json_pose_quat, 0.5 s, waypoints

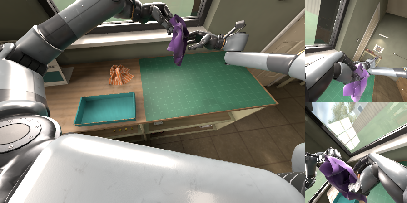R 617 -68 1129, -57 80 -18, 82 58 0, 39, tips 17 19 123, 26 75 125, 6 74 125, -15 75 121. L 584 14 1210, -34 -82 -47, -90 42 -8, 0, tips 15 -42 124, 24 -54 126, 6 -46 124, -13 -48 121. Base. Head 10 60. Camera 116 12 1414, 49 9 -87, 17 -98 0
{"right": {"position": [0.617, -0.068, 1.129], "rotation": [0.569, -0.351, -0.682, -0.295], "gripper": 0.039, "thumb": [0.017, 0.019, 0.123], "index": [0.026, 0.075, 0.125], "middle": [0.006, 0.074, 0.125], "ring": [-0.015, 0.075, 0.121]}, "left": {"position": [0.584, 0.014, 1.210], "rotation": [0.416, 0.443, -0.733, 0.306], "gripper": 0.000, "thumb": [0.015, -0.042, 0.124], "index": [0.024, -0.054, 0.126], "middle": [0.006, -0.046, 0.124], "ring": [-0.013, -0.048, 0.121]}, "base": [0.000, 0.000, 0.000], "head": [0.175, 1.048]}

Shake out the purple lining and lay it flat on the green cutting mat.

{"right": {"position": [0.610, -0.057, 1.129], "thumb": [0.017, 0.018, 0.123], "index": [0.026, 0.074, 0.125], "ring": [-0.016, 0.075, 0.121]}, "left": {"thumb": [0.019, -0.059, 0.118], "index": [0.023, -0.042, 0.122], "middle": [0.006, -0.043, 0.122]}, "head": [0.172, 1.046]}
